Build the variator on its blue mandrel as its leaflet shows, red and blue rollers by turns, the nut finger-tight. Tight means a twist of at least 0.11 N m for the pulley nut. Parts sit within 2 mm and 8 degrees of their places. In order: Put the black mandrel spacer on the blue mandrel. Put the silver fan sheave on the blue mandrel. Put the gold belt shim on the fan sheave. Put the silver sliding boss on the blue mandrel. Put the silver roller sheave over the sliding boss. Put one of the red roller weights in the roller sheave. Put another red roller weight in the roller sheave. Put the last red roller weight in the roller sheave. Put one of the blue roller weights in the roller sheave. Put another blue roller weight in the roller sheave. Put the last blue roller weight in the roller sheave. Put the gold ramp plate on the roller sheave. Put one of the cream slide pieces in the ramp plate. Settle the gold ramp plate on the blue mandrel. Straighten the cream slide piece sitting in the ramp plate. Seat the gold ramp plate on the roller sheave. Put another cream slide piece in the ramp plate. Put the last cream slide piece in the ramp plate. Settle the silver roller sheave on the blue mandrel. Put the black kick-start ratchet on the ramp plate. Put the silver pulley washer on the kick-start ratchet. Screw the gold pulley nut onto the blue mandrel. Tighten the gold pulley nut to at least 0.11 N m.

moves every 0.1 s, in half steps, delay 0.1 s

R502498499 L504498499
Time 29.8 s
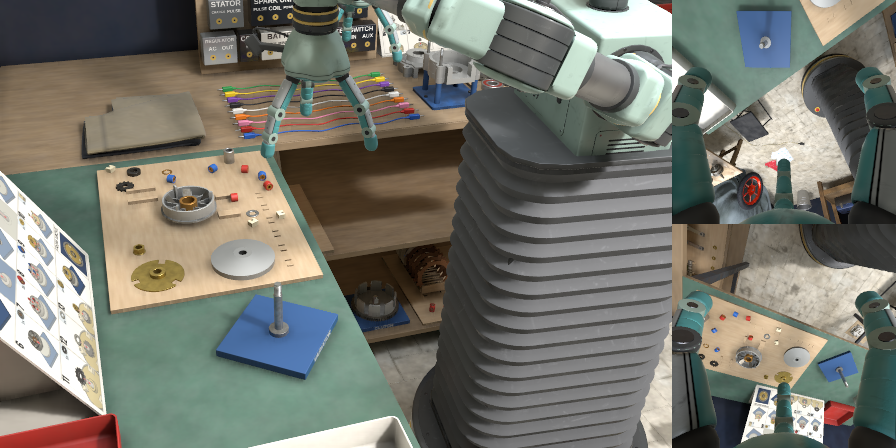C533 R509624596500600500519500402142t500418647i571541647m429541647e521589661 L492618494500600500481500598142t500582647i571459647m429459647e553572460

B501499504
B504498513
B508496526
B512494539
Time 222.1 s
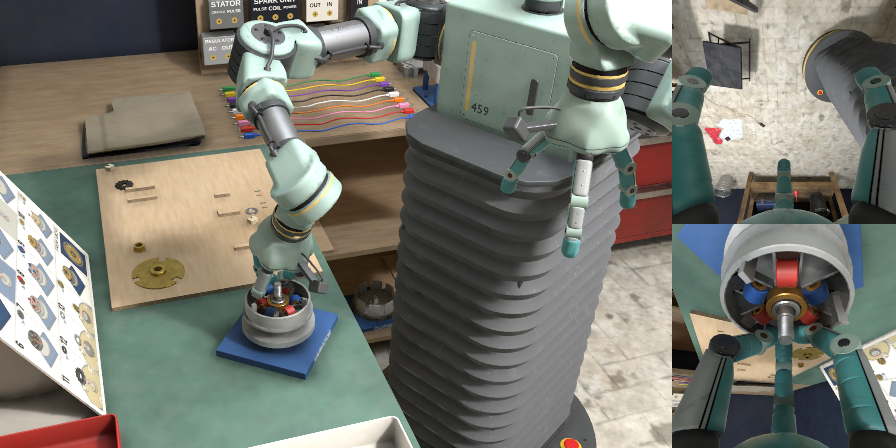C533 R474682491472590533405479478005t500488646i514508646m497502645e471606536 L569617445500600500427500568142t500582647i571459647m429459647e637576439

Rt500510495i489490493m505497497
Rt500503498i496496498m502499499
Rt500499500i501500500m499500500
Rt500498500i502501500m498501500
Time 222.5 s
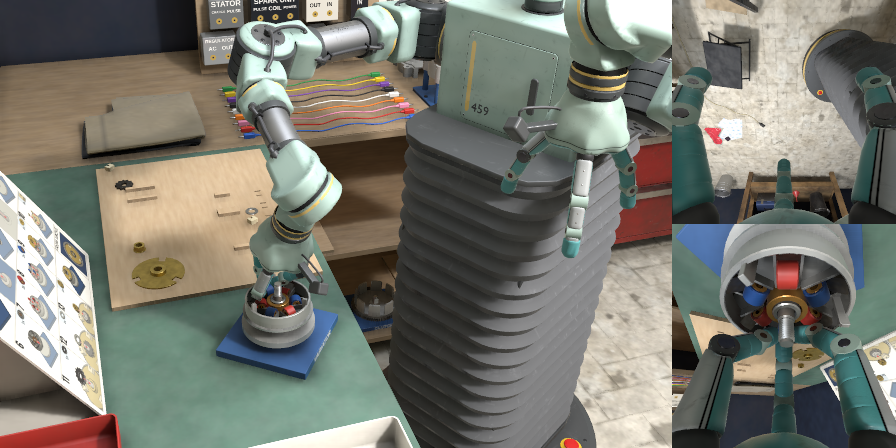C533 R474682491472590533405479478007t500487646i514509646m496502645e471606536 L569617445500600500427500568142t500582647i571459647m429459647e637576439

Rt500497500i503501500m497502500
Rt500497500i503501500m497502500
Rt500497500
Rt500499500m498501500
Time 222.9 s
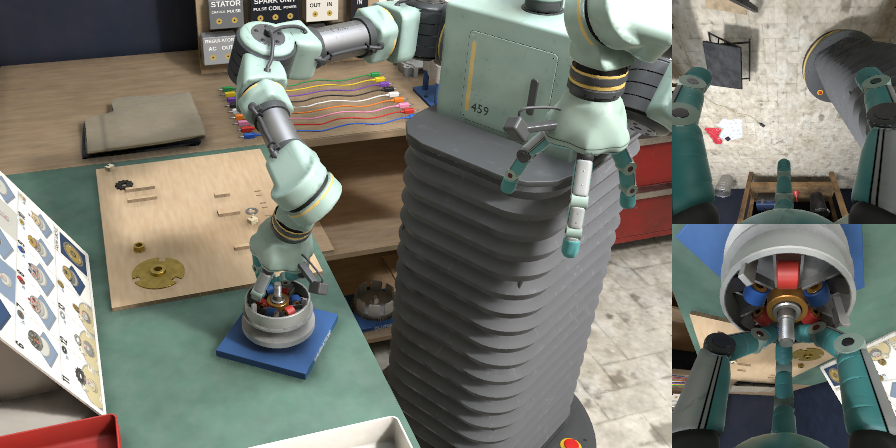C533 R474682491472590533405479478013t500483646i517510646m493504645e471606536 L569617445500600500427500568142t500582647i571459647m429459647e637576439

Ri502501500
Ri502501500
hold
R499496502i502500500
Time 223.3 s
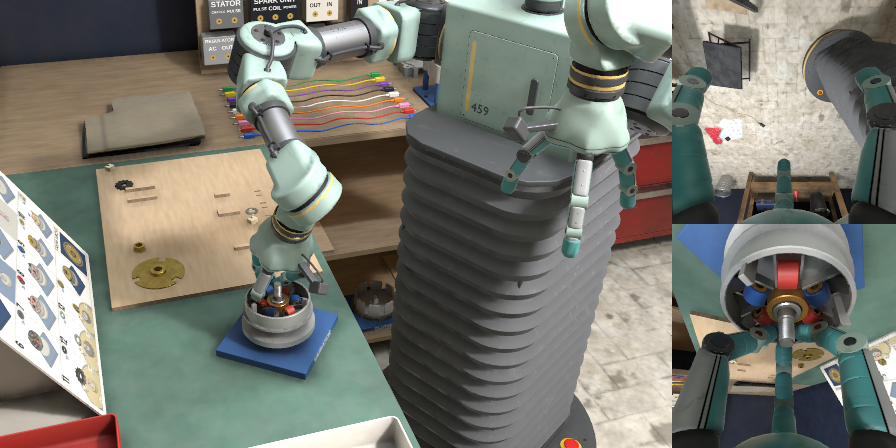C533 R474682491472590533405479478015t500483646i517511645m492504645e471606536 L569617445500600500427500568142t500582647i571459647m429459647e637576439

R499492502i503500500
R499484504498500499500
R499474504492500494500t500496500i505502501m493504501
R496466507481500484500t500495500i502502501m490506501
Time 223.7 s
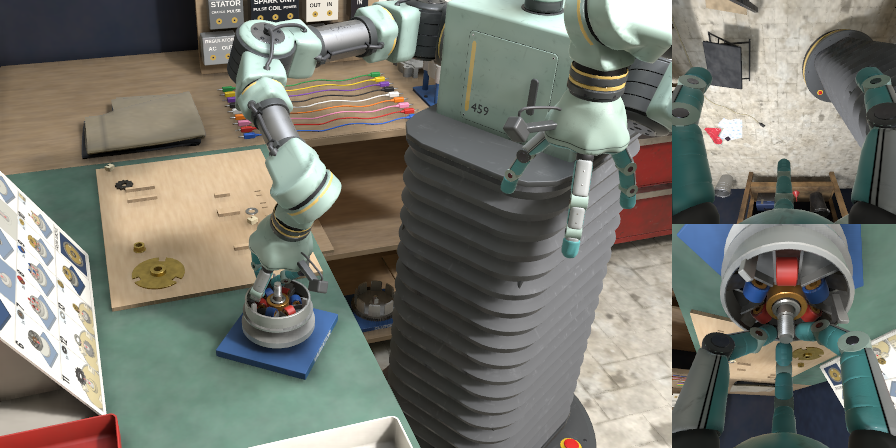C533 R474680491473591532405479478017t500483646i520511646m491505645e470605538 L569617445500600500427500568142t500582647i571459647m429459647e637576439

R492460510468500473500i499500501m490506502
R488460516457500464500m493504501
R486464516454500460500
R487472514462500467500
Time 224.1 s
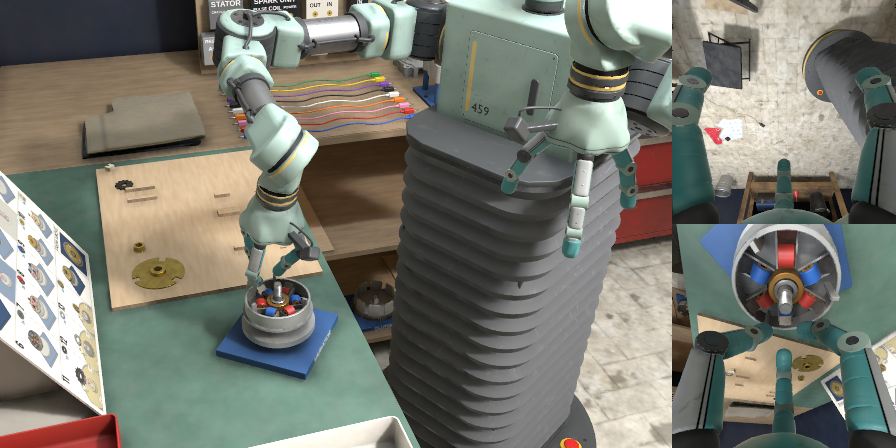C533 R473674492490599512402492481028t500478646i520511647m482511646e460605553 L569617445500600500427500568142t500582647i571459647m429459647e637575439

R492480510473500478500
R497488505484500488500
hold
hold
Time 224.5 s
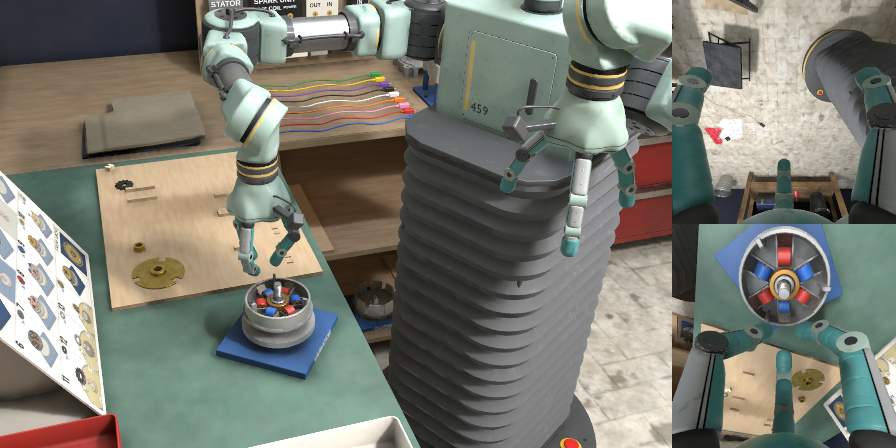C533 R472672493500600499402500481028t500478646i519511646m481511646e456608562 L569617445500600500427500568142t500582647i571459647m429459647e637576439

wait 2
Rt500499500i501500500m499501500
Rt500491503i508505503m492505503
Rt500476506i524514506m476514506
Rt500457504i537522503m461523503
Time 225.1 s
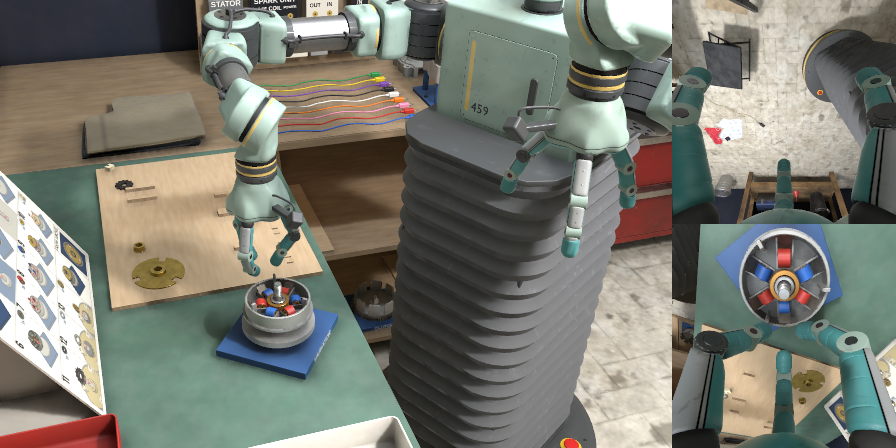C533 R472672493501600499402500481037t500473648i523513648m477513648e456608562 L569617445500600500427500568142t500582647i571459647m429459647e637576439

Rt500450498i541524498m460523498
Rt500465495i532519494m468518494
Rt500481495i519511495m482510495
Rt500492497
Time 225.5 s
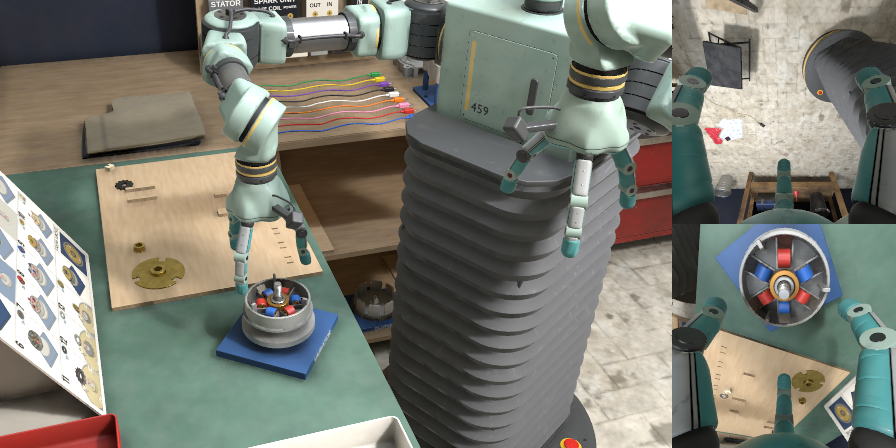C533 R472672493501600499402500481137t500423648i566538648m434538648e456608562 L569617445500600500427500568142t500582647i571459647m429459647e637576439

hold
hold
R494494508500506500500t500500501
R483490513500518500500t500504501i498499500m502499500
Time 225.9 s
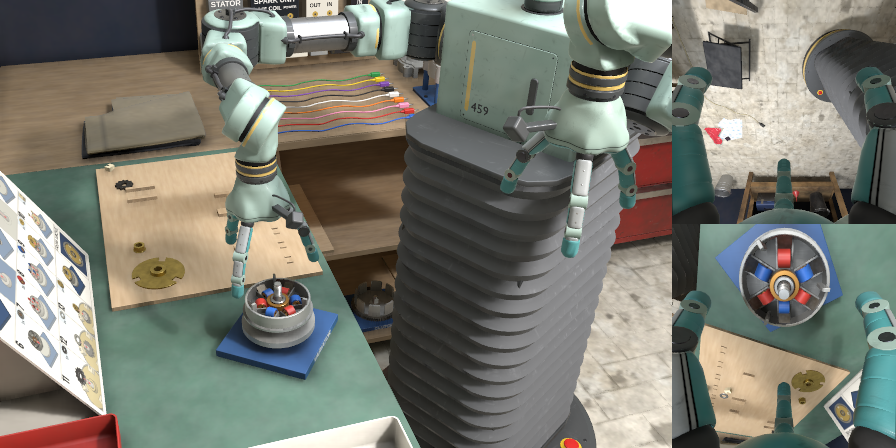C533 R472672493501600499402500481142t500417646i571541647m430541647e456608562 L569617445500600500427500568142t500582647i571459647m429459647e637576439

R460490529500542500500t500514500i491495500m510494500e490506525
R433492545500566500500t500512500i490494500m510494500e484514548
R411500561502590499500t500510499i491494499m510494499e481524559
R396508569500604500500t500506500i491495500m509495500e481524567
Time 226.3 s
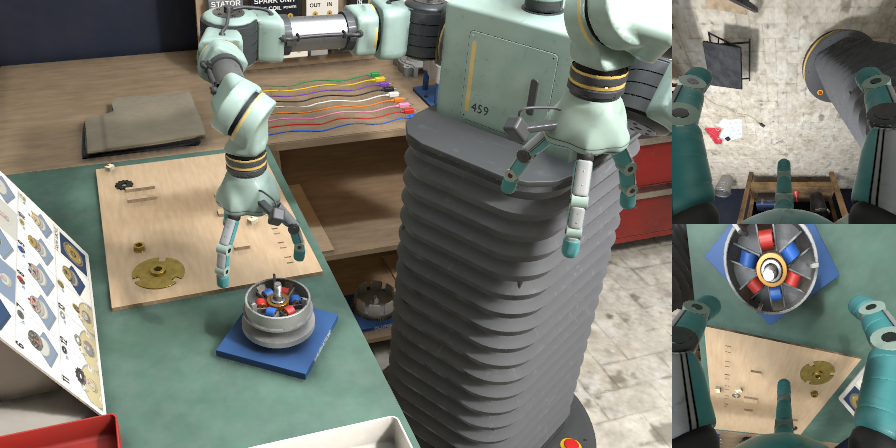C533 R464671497500600499400500507125t500429647i562536647m439535647e454610569 L569617445500600500427500568142t500582647i571459647m429459647e637576439

R392526575500612500500t500506500i490494500m510494500
R388548576500614500500t500505500i490494500m511494500
R390570575500614500500t500506500i490494500m510494500
R389586573500614500500t500507500i490494500m510494500
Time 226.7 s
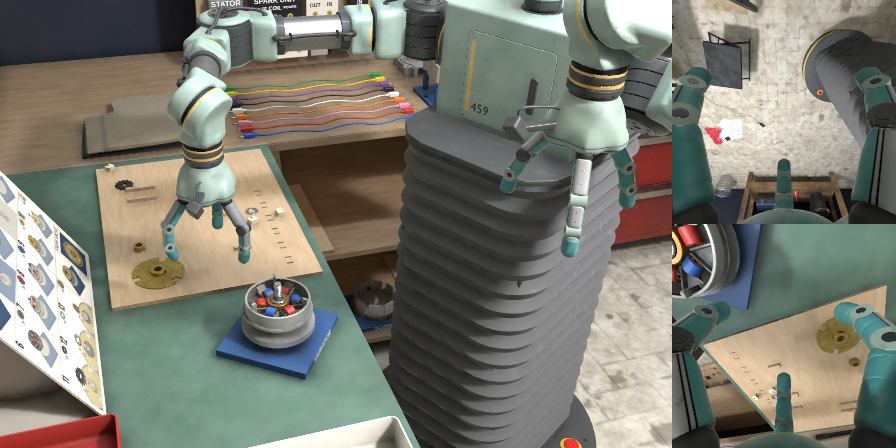C533 R446676509501600499425501566103t500436647i551529647m451529647e451616581 L569617446500600500427500568142t500582647i571459647m429459647e637576439

R393592572500608500500t500508500i490494500m511494499
R400586568501602502500t500508500i490494498m510494496
R421566554501580502500t500509500i490494494m510494492
R448544539501556502500t500509500i490494489m512493487
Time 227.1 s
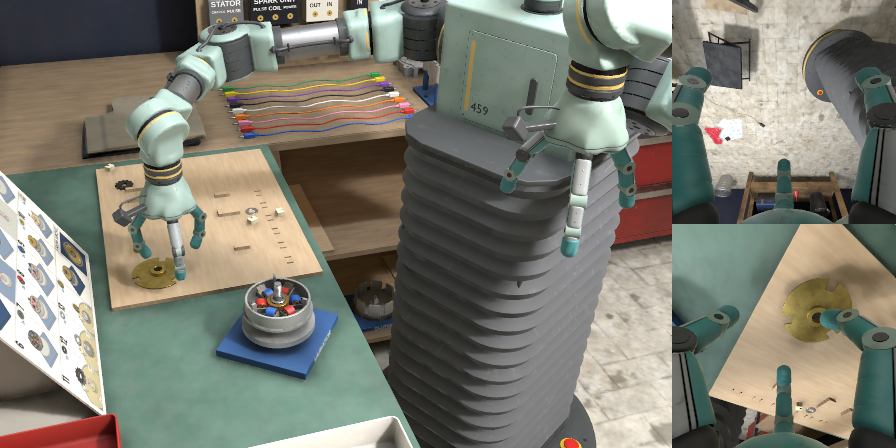C533 R428692521501600500478500598079t500446647i539522646m463521644e451625588 L569617446500600500427500568142t500582647i571459647m429459647e637576439

R472522520501530502500t500509500i489494488m510494490
Rt500511493i490495491m505497494
Rt500512490i496498496m503499498
R502498501t500512487i497499498m503499499
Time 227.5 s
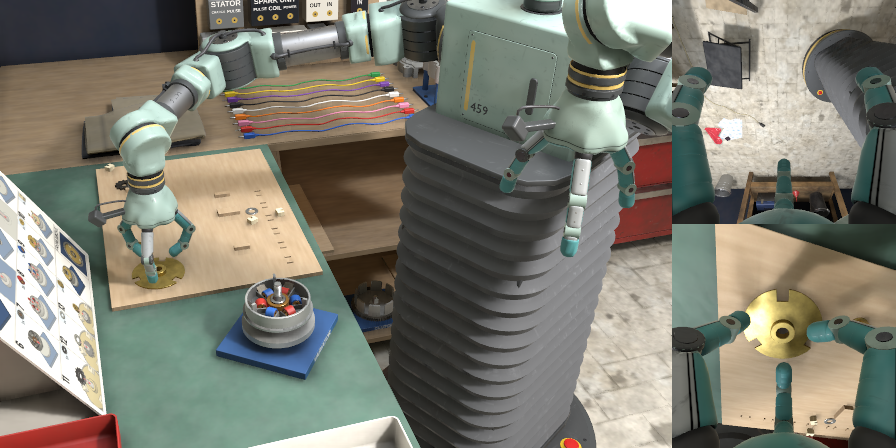C533 R422696525500600500497500600052t500459644i526515633m474515633e451627588 L569617446500600500427500568142t500582647i571459647m429459647e637576439

R502498501500500500500t500512492m501500500
Rt500505500i496497498m504497498
Rt500495505i499499500m501499500
Rt500497501
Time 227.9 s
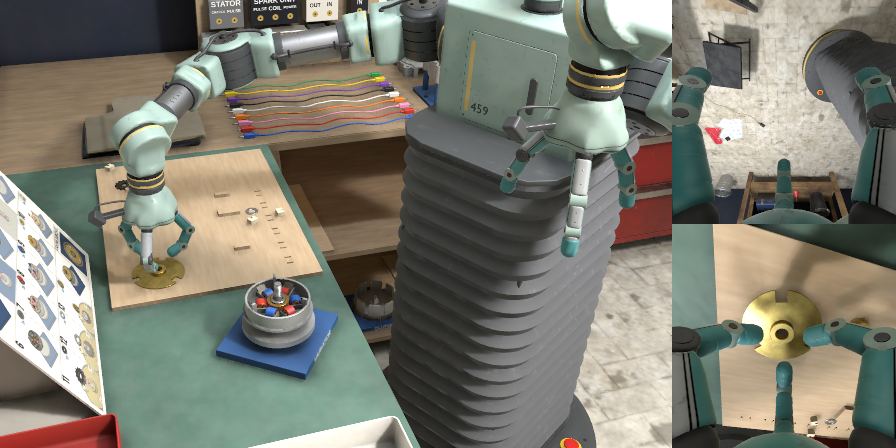C533 R422696525500600500497500600040t500470636i523514632m476514632e451627588 L569617446500600500427500568142t500582647i571459647m429459647e637576439

R502502499t500502496
R502510499t500506494
R504524499498498501500t500505497
R502530501
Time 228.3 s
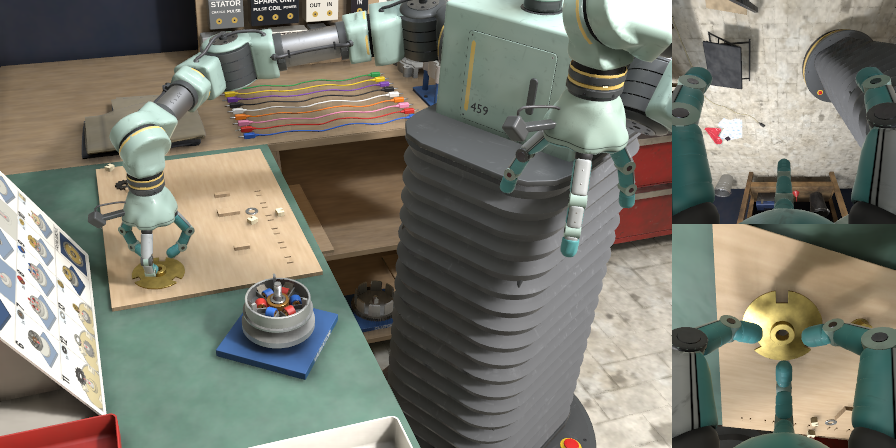C533 R422697524500600500497500600040t500471633i524514632m476514633e452628588 L569617446500600500427500568142t500582647i571459647m429459647e637576439

R502528501
R502518501
R502508501
hold
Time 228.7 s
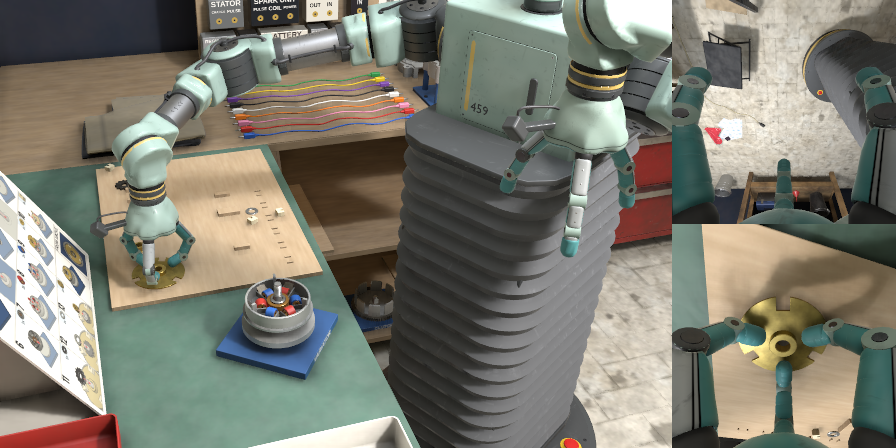C533 R423702524500600499496501600039t500472633i524514632m476514633e452630588 L569617446500600500427500568142t500582647i571459647m429459647e637576439

hold
Rt500502500i499499500m502499500
Rt500505500i496498500m504497500
Rm504497500
Rt500504500i496498500m504497500
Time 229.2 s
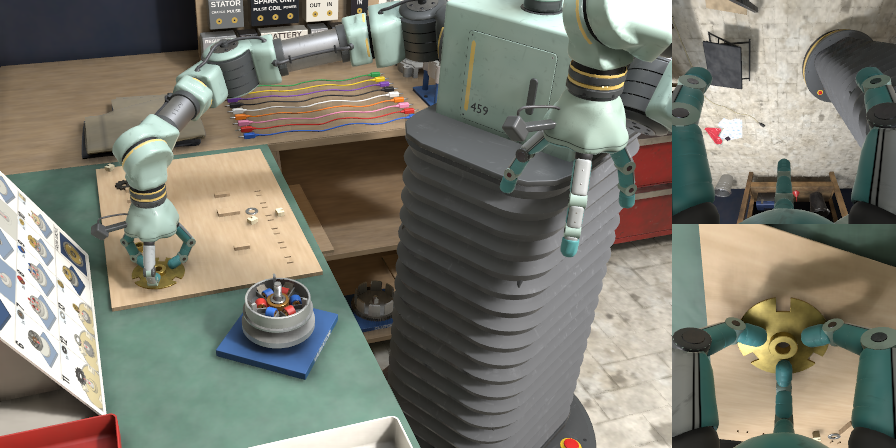C533 R423703524500600499496501600034t500475633i522513632m479512633e452631588 L569617446500600500427500568142t500582647i571459647m429459647e637576439

Rt500503500i496498500m505498500
Rt500503500i496498500m505498500
Rt500500499i496498501m505498500
Rt500498499i496497500m500500499
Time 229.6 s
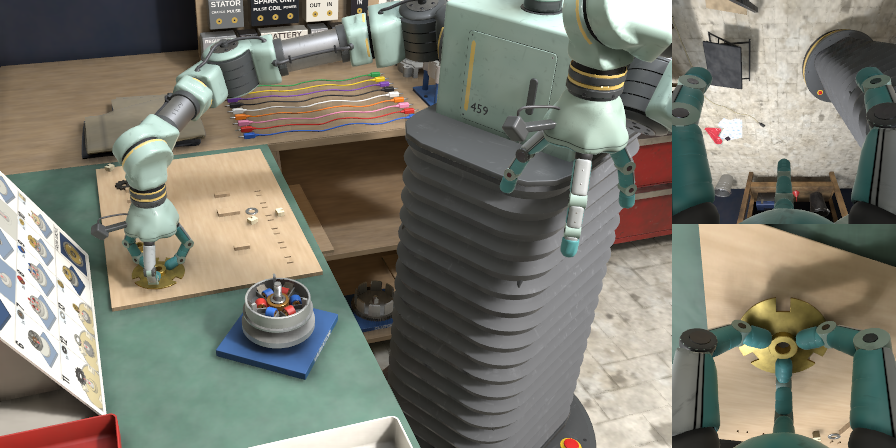C533 R423702524500600499496501600025t500478633i517510633m483510633e452631588 L569617446500600500427500568142t500582647i571459647m429459647e637576439

Rt500503498i495497497m506497496
Rt500510495i489493491m513493491
Rt500511494i488493490m514492490
Ri489493492m513492491
hold
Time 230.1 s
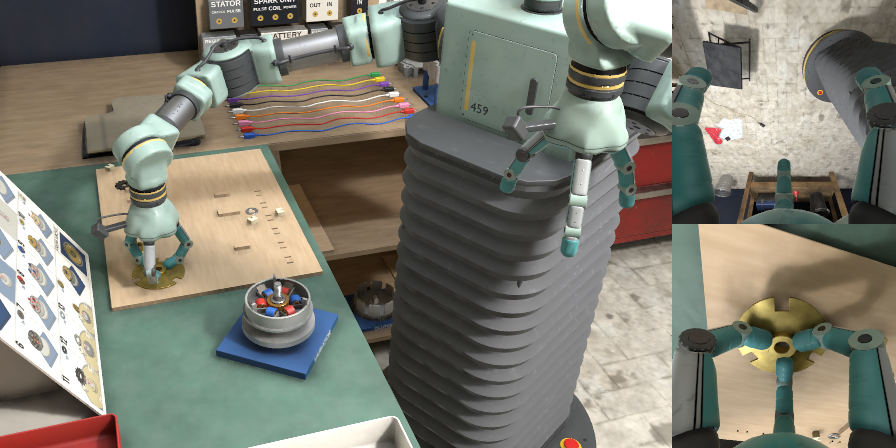C533 R423702524500600499496501600022t500479632i515509632m484510632e452630588 L569617446500600500427500568142t500582647i571459647m429459647e637576439

hold
hold
hold
R504498499
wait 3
R502492501m512491491
R502486501
R501472502t500510494i489494492
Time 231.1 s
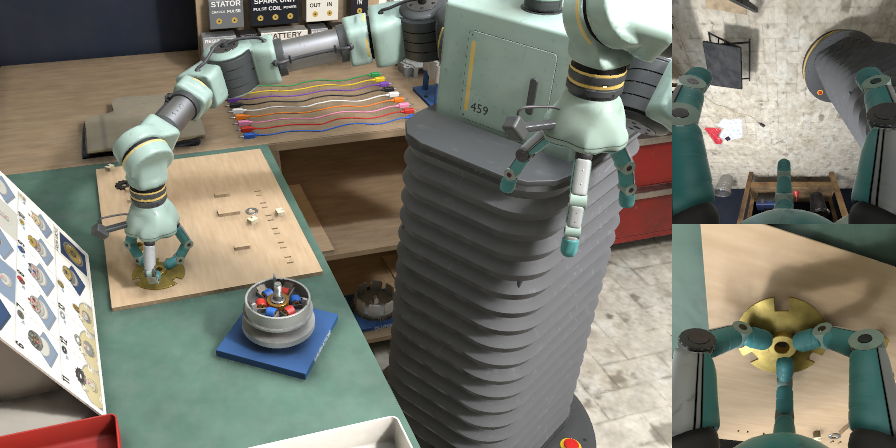C533 R423702524500600499496501600022t500479632i515509632m484510632e452630588 L569617446500600500427500568142t500582647i571459647m429459647e637576439

R501462502
R501462502
R502470501i488493492m514491490
R502482501t500512492i487492490m515490488
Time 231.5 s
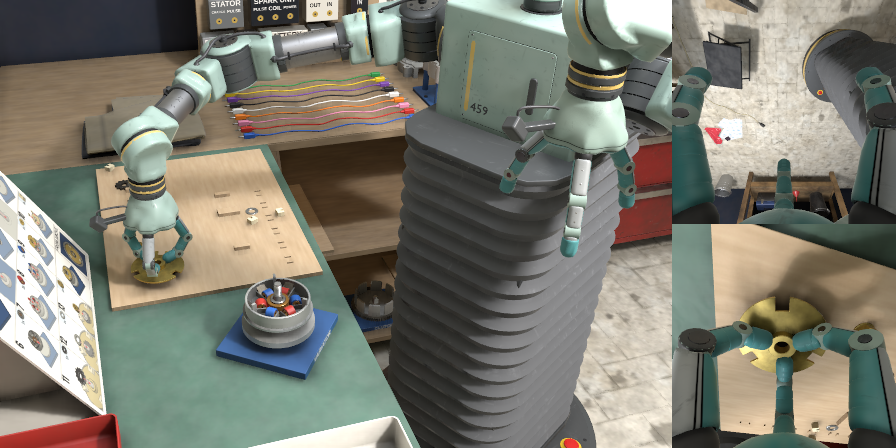C533 R423697524500600499496501600022t500479632i515509632m484510632e451627589 L569617446500600500427500568142t500582647i571459647m429459647e637576439

Rt500513492i485491489m517489487
Rt500514491i484490488m518488486
hold
hold
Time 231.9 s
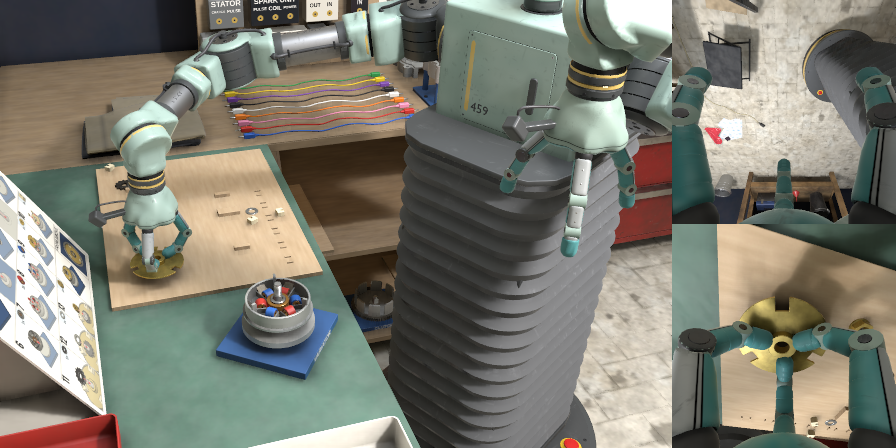C533 R423696524500600499496501600022t500479632i515509632m484510632e451627589 L569617446500600500427500568142t500582647i571459647m429459647e637576439

R513482494
R525468485500498500500
R553438465500496500500
R581416447500494500500
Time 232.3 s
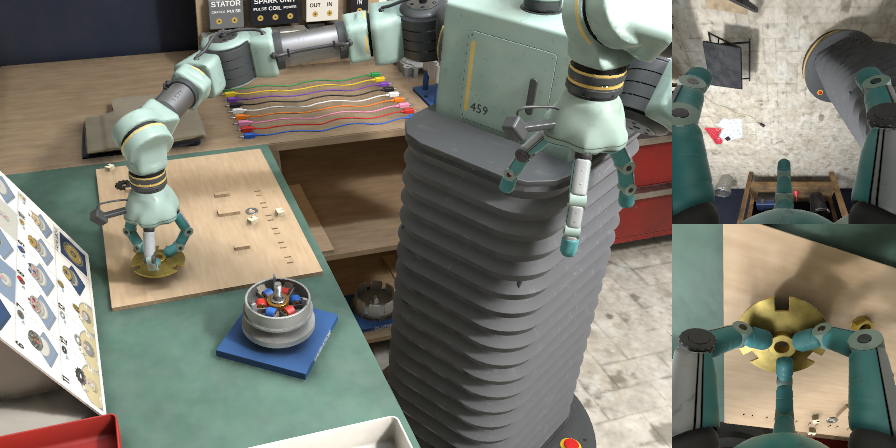C533 R425693523500600499496501600022t500479632i515509632m485510633e451625588 L569617446500600500427500568142t500582647i571459647m429459647e637576439

R607398428500492500500e501462448
R625398417502490499500
R632418411502490499500
R635444408500490500500
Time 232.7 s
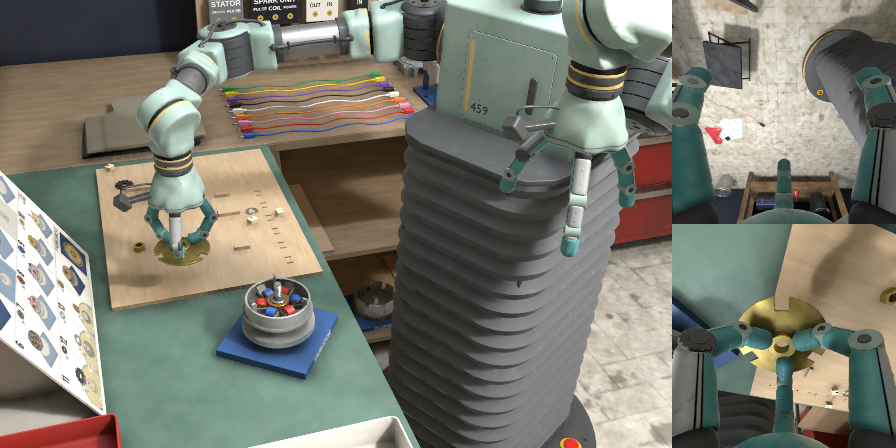C533 R442678510500600500491500600022t500479632i515509632m485510633e451618579 L569617446500600500427500568142t500582647i571459647m429459647e637576439

R635472408500490500500
R635486410500490500500
R627494416499490498500
R613496426499490498500
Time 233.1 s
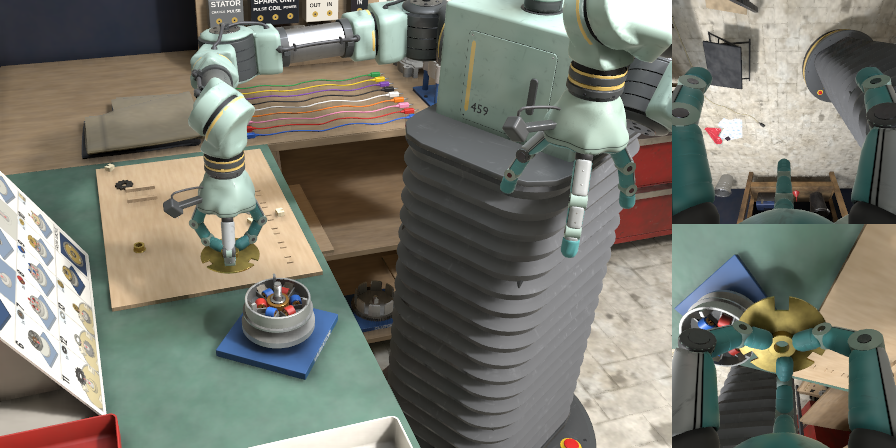C533 R465673495500600500485500599022t500479632i515509632m485510633e456617562 L569617445500600500427500568142t500582647i571459647m429459647e637576439

R583500447
R555504467500496500500
R527504485
R511502495t500515490i484491489m517488485
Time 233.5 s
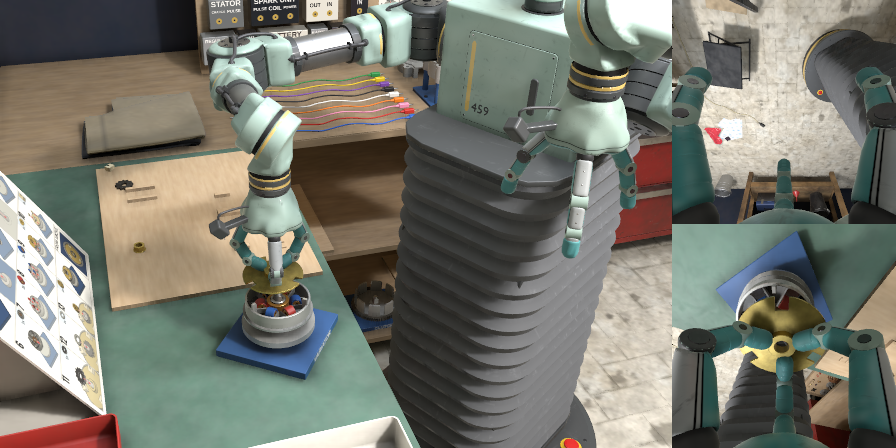C533 R478674485500600500482500598022t500479632i515509632m485510633e460618553 L569617445500600500427500568142t500582647i571459647m429459647e637576439

hold
hold
hold
hold
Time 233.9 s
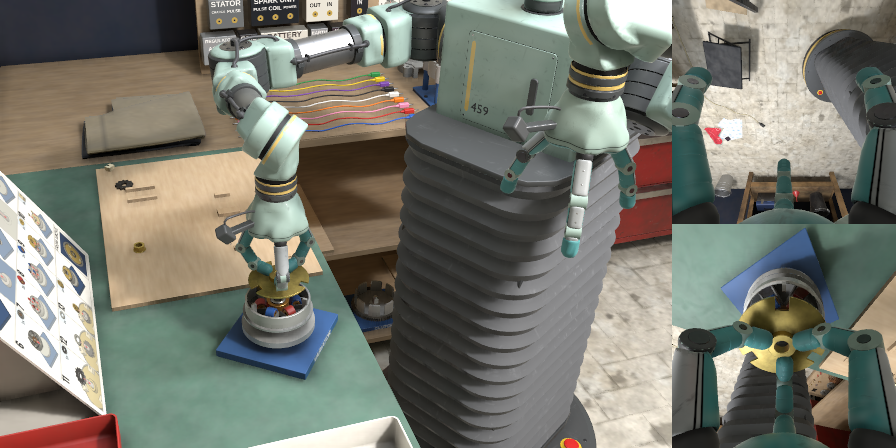C533 R479674485500600500481500598022t500479632i515509632m485510633e460618553 L569617445500600500427500568142t500582647i571459647m429459647e637576439

hold
R499496504
hold
R499496504
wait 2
R501498504
R499500504
R500504506498500501500
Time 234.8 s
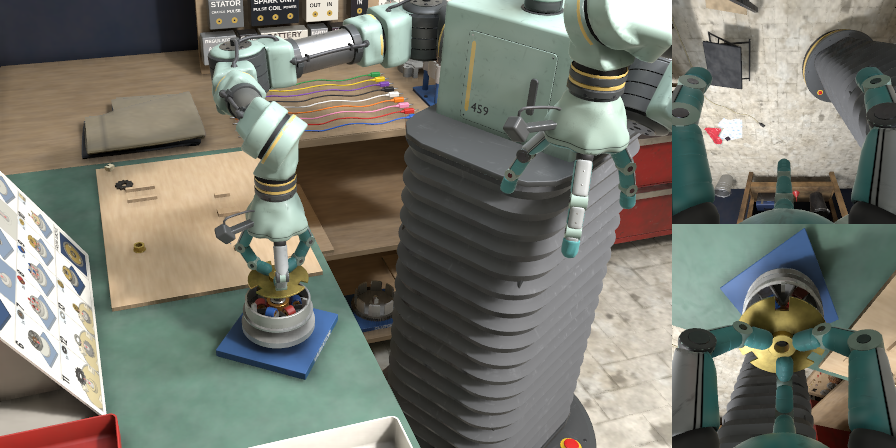C533 R479674485500600500481500598022t500479632i515509632m485510633e460618553 L569617445500600500427500568142t500582647i571459647m429459647e637576439

R499506504
R501508504
R501508502
R501510502
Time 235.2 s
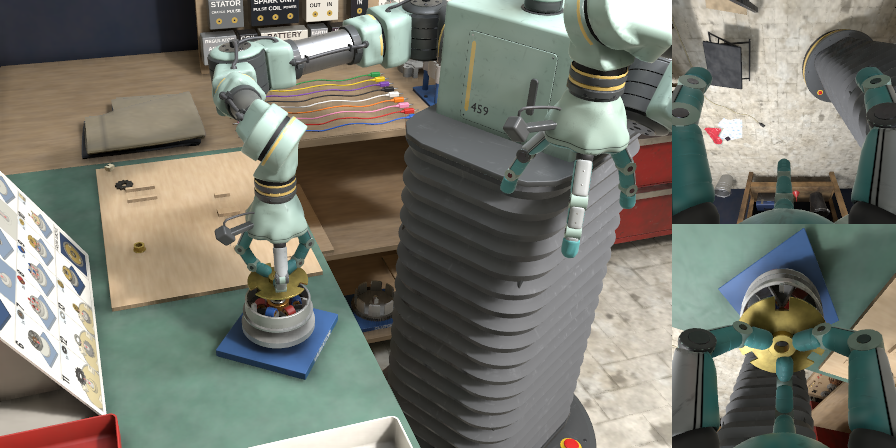C533 R479676485500600499481500598022t500479632i515509632m485510633e460619554 L569617445500600500427500568142t500582647i571459647m429459647e637576439

R501510502
R501510504e503518497
R501508504
R501508504
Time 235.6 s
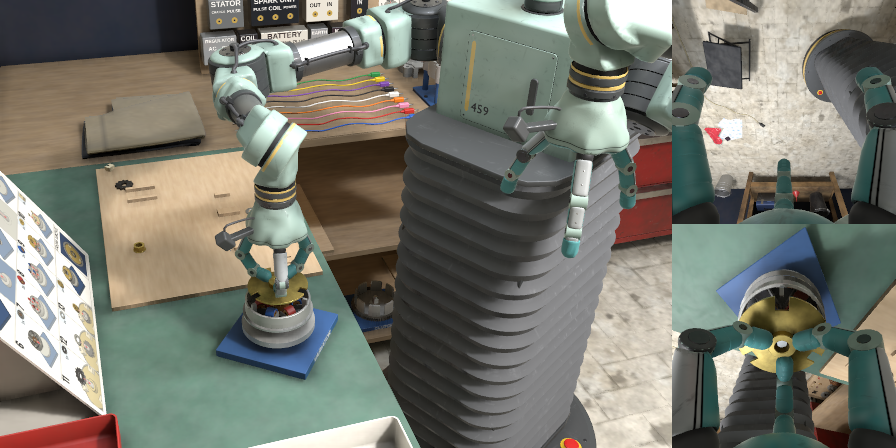C533 R479678485500600500481500598022t500479632i515509632m485510633e460622554 L569617445500600500427500568142t500582647i571459647m429459647e637576439

R501508502
R501510502
R501510502
R501510504
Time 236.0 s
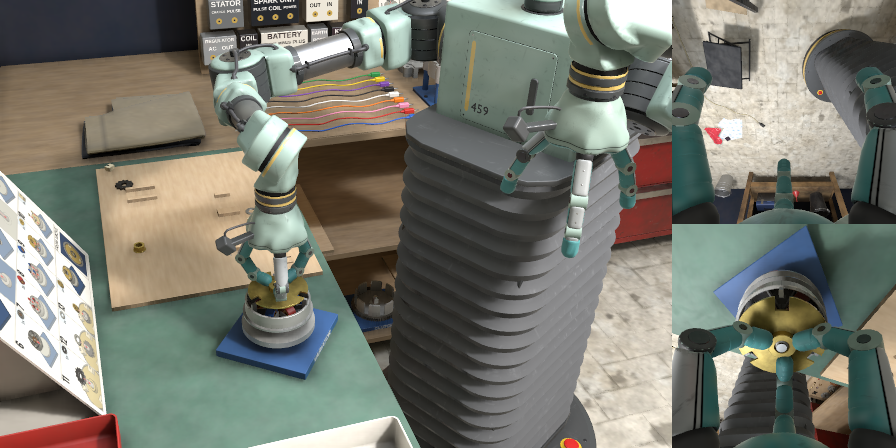C533 R479680485500600500481500598022t500479632i515509632m485510633e460623554 L569617445500600500427500568142t500582647i571459647m429459647e637576439

R501508504
R501508504
R501508502
R501508504
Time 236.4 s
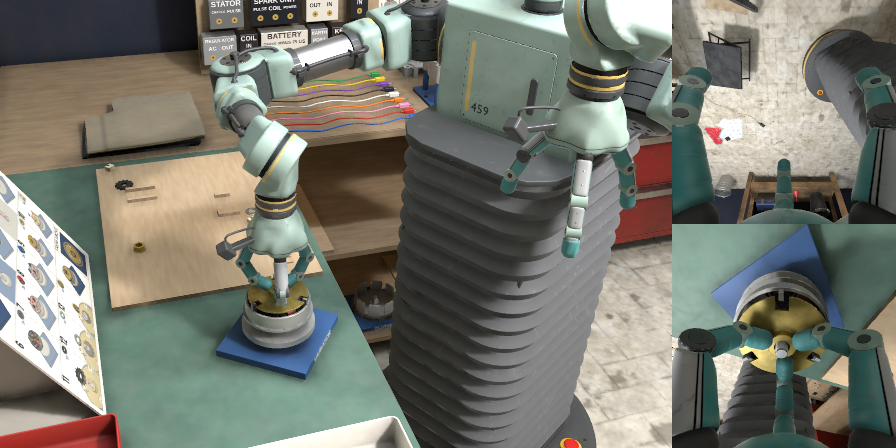C533 R479682485500600499481501598022t500479632i515509632m485510633e460624554 L569617445500600500427500568142t500582647i571459647m429459647e637576439

hold
R501500504
hold
Rt500515489i485491489m517487485
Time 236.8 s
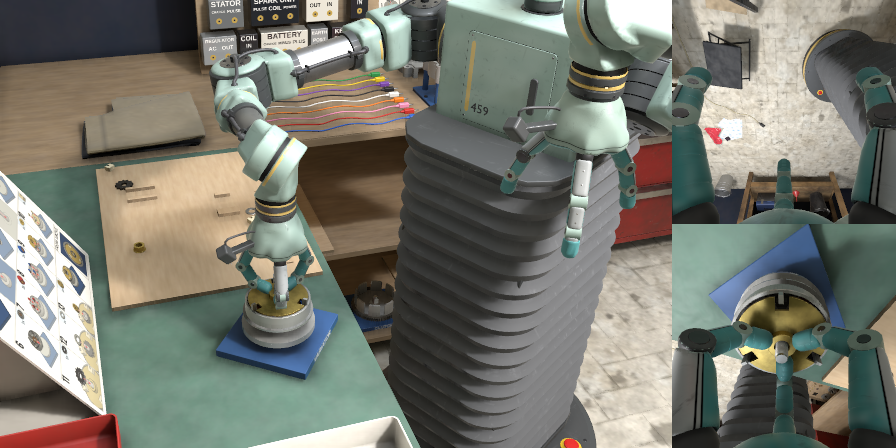C533 R479683485500600499481500598022t500479632i515509632m485510633e461625554 L569617445500600500427500568142t500582647i571459647m429459647e637576439

hold
Rt500512492i489493492m513490489
Rt500504498i496497498m505496497
Rt500499500i501500500m499500500
Rt500498500i502501500m498501500
Rt500496500i503502500m497502500
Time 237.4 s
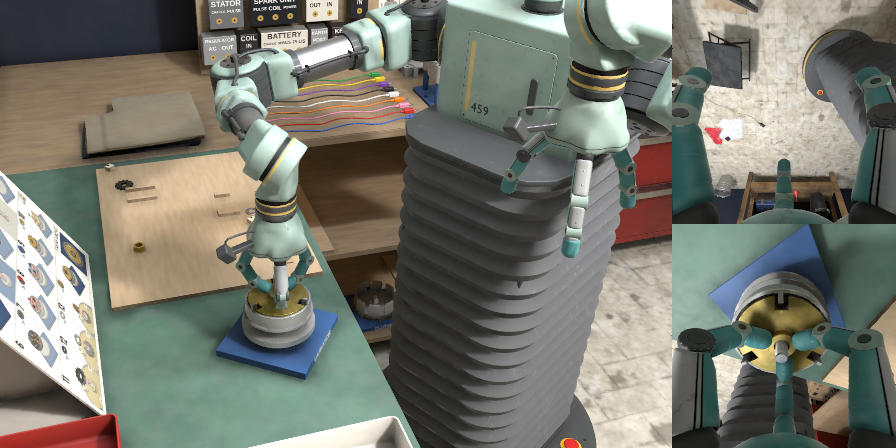C533 R479683485500600500481500598024t500478632i516509633m484510633e461625554 L569617445500600500427500568142t500582647i571459647m429459647e637576439

Rt500495500i504503500m496503500
Rt500495500i505503500m495503500
R501498502t500499500m496502500
hold
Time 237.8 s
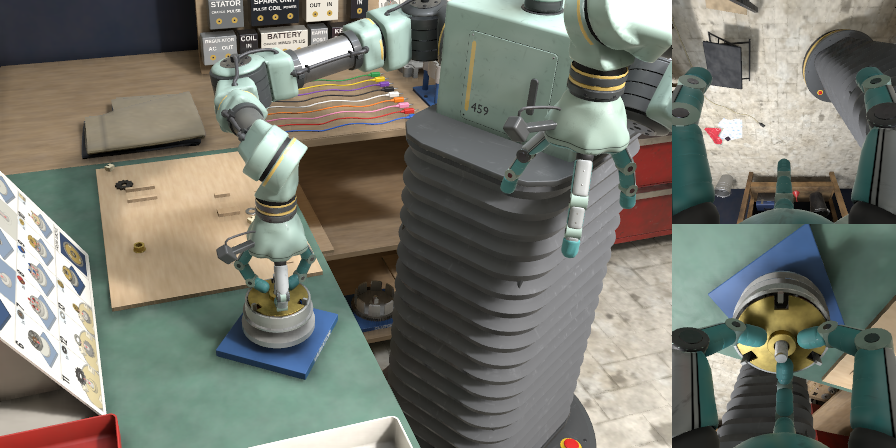C533 R479683485500600500481500598035t500473632i521512633m479513633e461625554 L569617445500600500427500568142t500582647i571459647m429459647e637576439

hold
R501496502
R501490502
R501478502
R501460502
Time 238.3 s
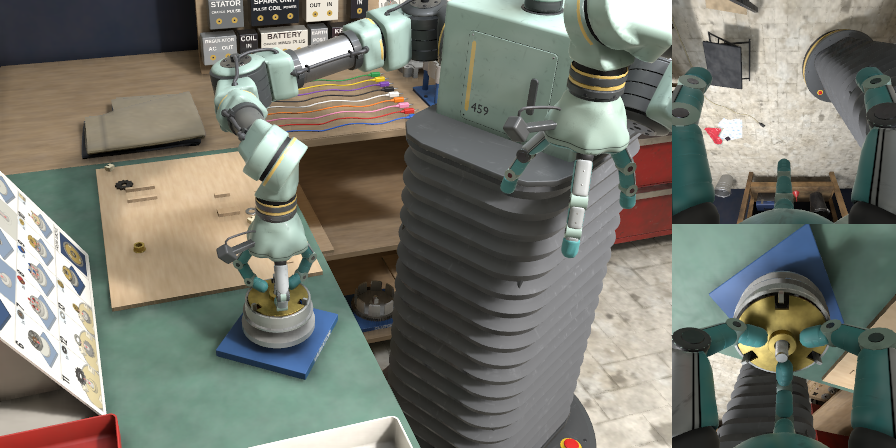C533 R479682485500600500481500598035t500474632i522513633m478513633e461624554 L569617445500600500427500568142t500582647i571459647m429459647e637576439

R501448502
R501448504
R501460504
R501476502
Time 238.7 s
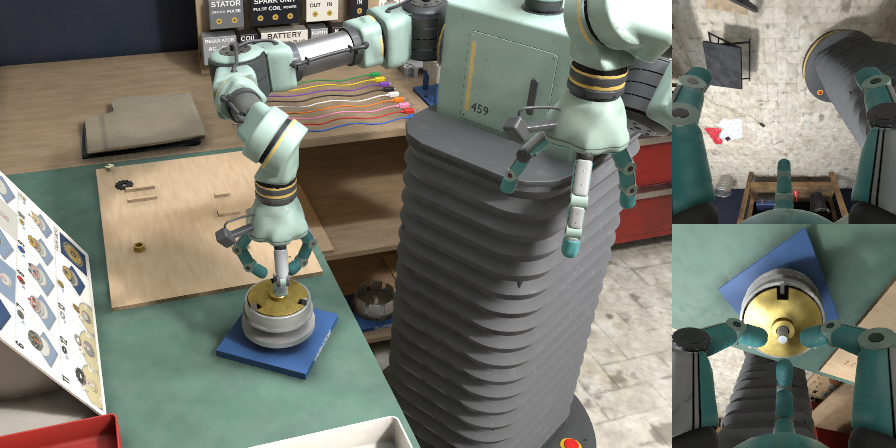C533 R479675485500600499481501598035t500474632i522513633m478513633e460619554 L569617445500600500427500568142t500582647i571459647m429459647e637576439

R501488502
hold
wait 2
Rt500498502i502501502m498501502
Rt500488509i512507510m487507510
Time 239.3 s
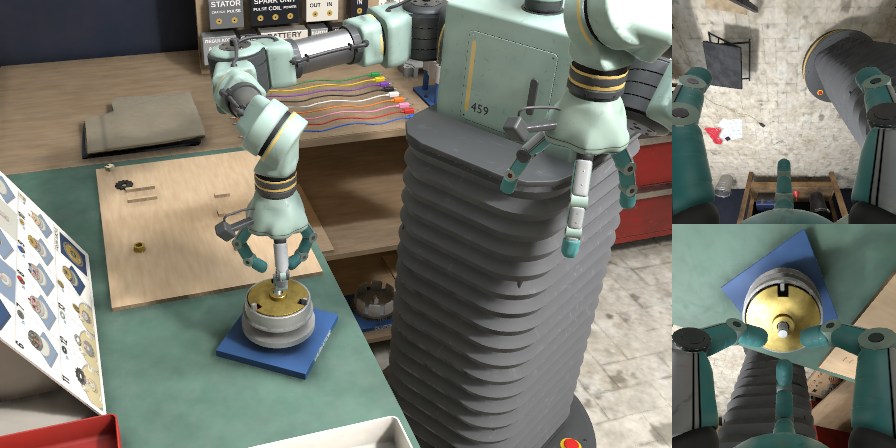C533 R479674485500600500481500598036t500474633i522513633m478513633e460618553 L569617445500600500427500568142t500582647i571459647m429459647e637576439

Rt500466516i530517516m470517516
Rt500452512i541523512m460523512
Ri537521504m463521504
Rt500476499
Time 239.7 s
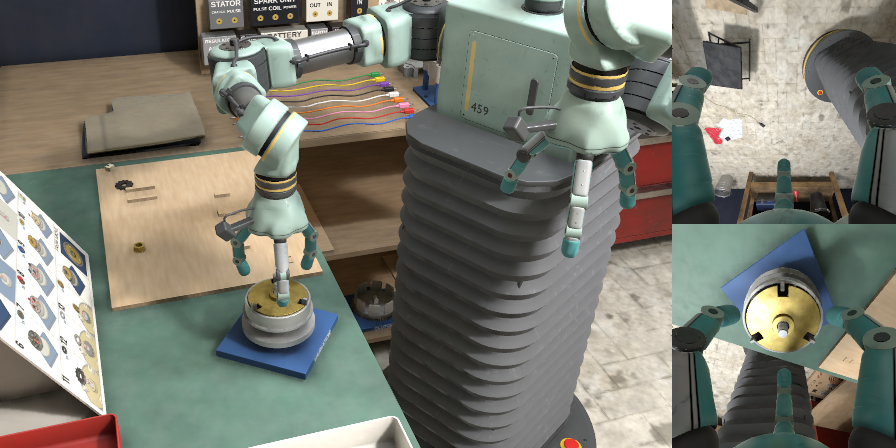C533 R479674485500600500481500598124t500429649i560535649m440535649e460618553 L569617445500600500427500568142t500582647i571459647m429459647e637576439

Rt500489498i511506498m489506498
hold
Rt500496499
R499496504
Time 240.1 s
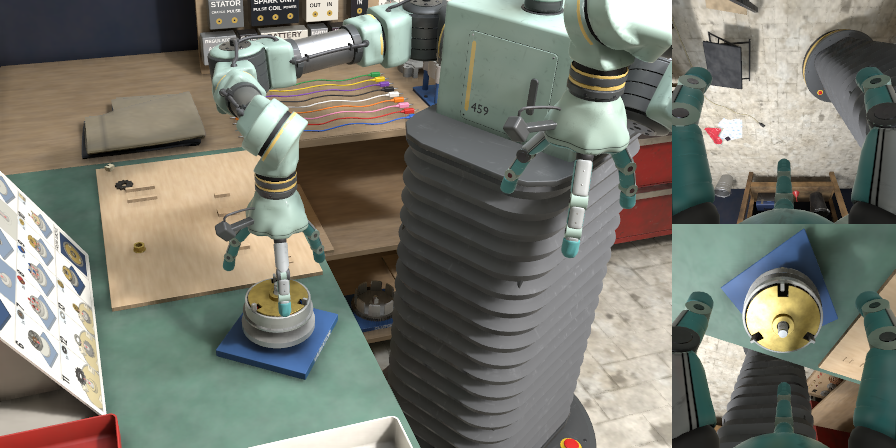C533 R479674485500600500481500598142t500418647i571541647m429541647e460618553 L569617445500600500427500568142t500582647i571459647m429459647e637576439

R498488509t500500499
R498480517501502498500t500504500i498499500m502499500
R497478544503504495500t500513500i490495500m509494500
R495484576504506491500t500513501i490494500m510494500
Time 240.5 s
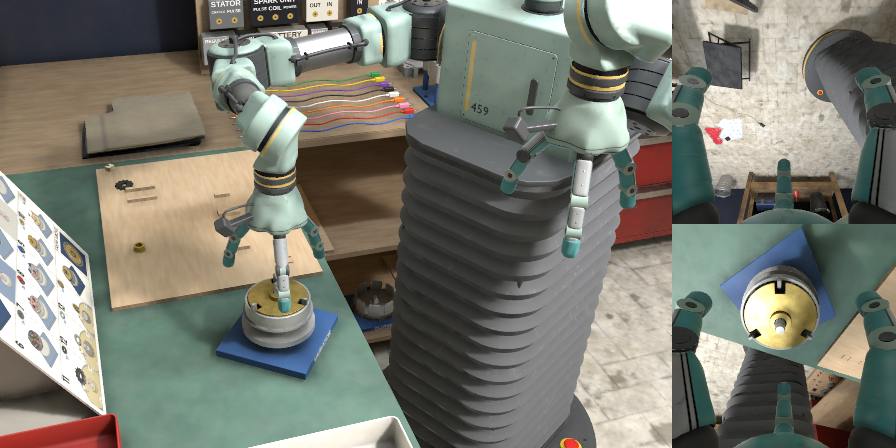C533 R479671488501600500482500598141t500422647i568539647m432539647e459617555 L569617445500600500427500568142t500582647i571459647m429459647e637576439

R492492616505510488500t500511500i490495499m509494499
R489498644508514483500t500507500i491495500m509495500
R487498661510514483500t500505500i490494500m510495500
R489498667511514480500t500504500i490494500m510494500e473520646
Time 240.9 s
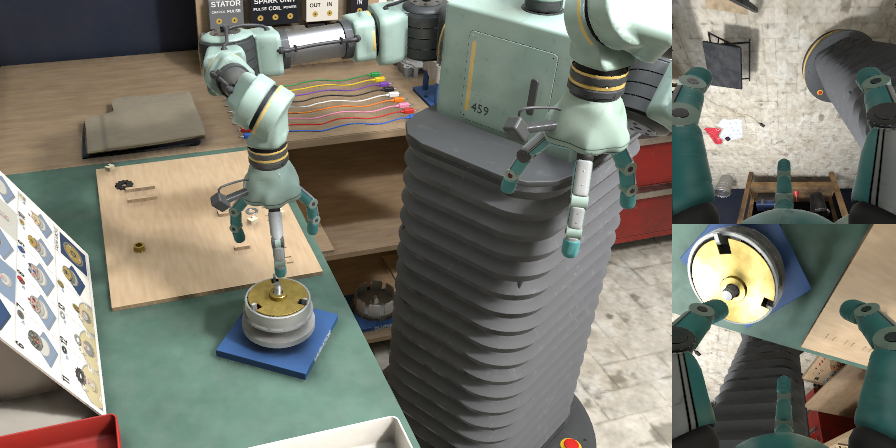C533 R477671509509600503489498599113t500434647i555532647m445532647e452618574 L569617445500600500427500568142t500582647i571459647m429459647e637576439

R491504668511514480500t500505500i490494500m510494500
R489510667512516482500t500507500i490494500m510494500
R489528667514516482500t500508500i490494500m510494500
R489546667514514482500t500509500i490494500m510494500
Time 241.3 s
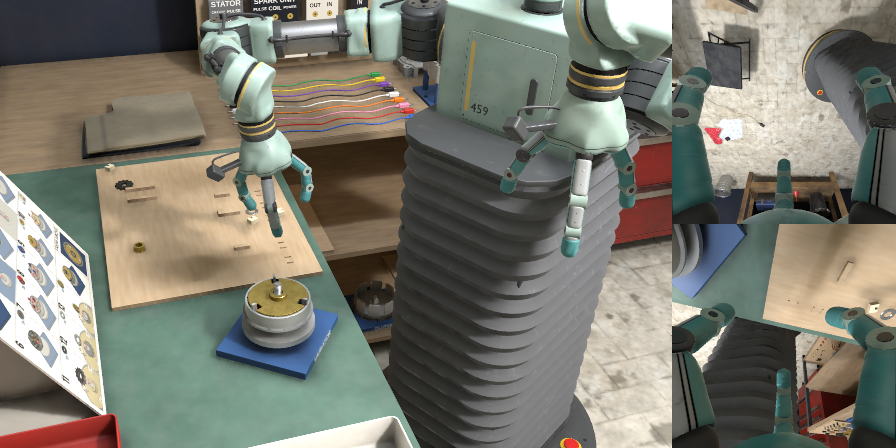C533 R475673537520598508497492600090t500442647i543525647m456525647e451621601 L569617446500600500427500568142t500582647i571459647m429459647e637576439

R491566666514514482500t500509500i490494500m510494500
R489580662514514484500t500509500i490494500m511494500
R493582645512512484500t500508500i489494500m511494500
R495574619509510487500t500511500i489494500m511494500
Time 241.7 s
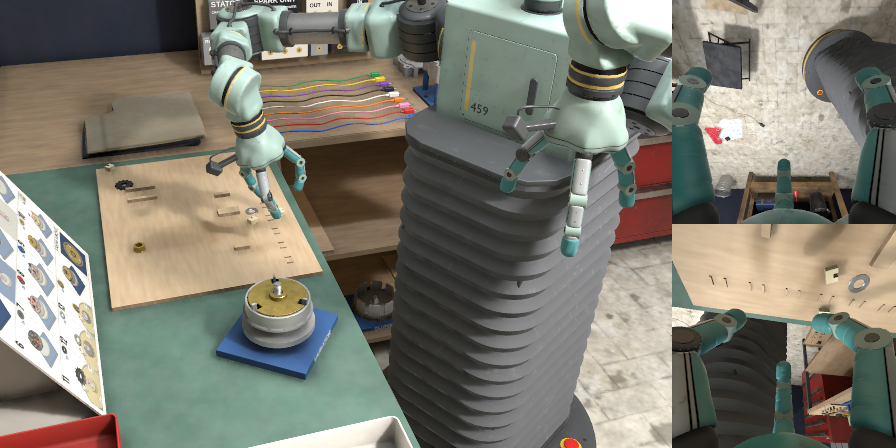C533 R474685564530594514504485599064t500453647i532518647m468518647e456624626 L569617446500600500427500568142t500582647i571459647m429459647e637576439

R497554582506506492500t500512500i489494500m511494500
R498534546t500512500i491495500m506496500
R499518521t500513500i495497500m505497500
Rt500513500i497498500m504498500
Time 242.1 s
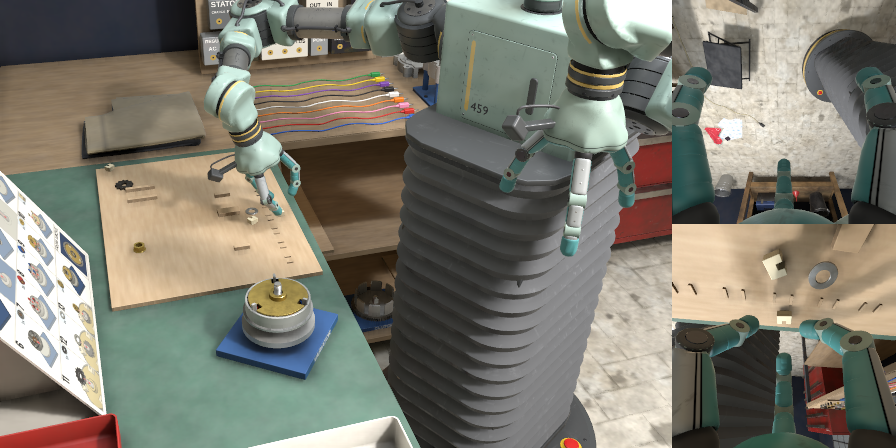C533 R473693575534593515506482598039t500467647i521512647m478513647e460624635 L569617446500600500427500568142t500582647i571459647m429459647e637576439

Rt500502499i496498499m504498499
Rt500508497i488493495m513493495
Rt500502499i498499499m502499499
Rt500510497i492496496m508495496
